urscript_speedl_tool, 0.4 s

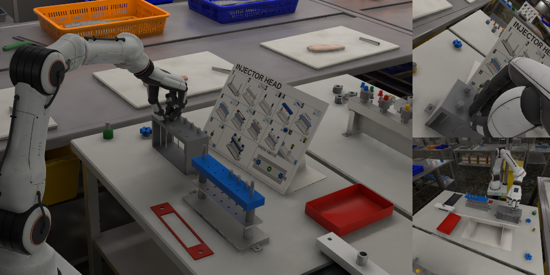R -93 819 1719, 6 100 4, 83 -7 55, 2, tips 21 51 176, 33 73 178, 9 76 177, -14 58 84, -30 58 76. Base. Camera 1811, 2 46 89, 100 -4 0

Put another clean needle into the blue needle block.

speedl(in_tool([-0.004, 0.008, -0.126, 0.00, 0.00, 0.00]), a=5)
rq_move(255)
set_thumb([0.000, 0.000, 0.002])
set_index([0.000, -0.004, -0.002])
set_middle([0.000, 0.000, 0.002])
set_ring([-0.002, 0.004, -0.004])
set_little([0.000, 0.001, -0.002])
set_base([0.000, 0.000, 0.000])
